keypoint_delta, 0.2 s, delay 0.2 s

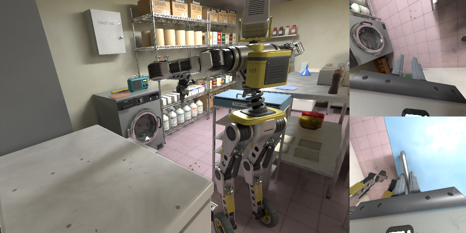R 520 347 1326, -19 97 18, 65 -1 76, 12. L 29 327 1245, -13 91 40, 27 42 -86, 22. Base. Camera 1266, -2 34 94, 100 6 0

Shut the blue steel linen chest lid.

R497509501507500507491500489 L500500500 B500500500
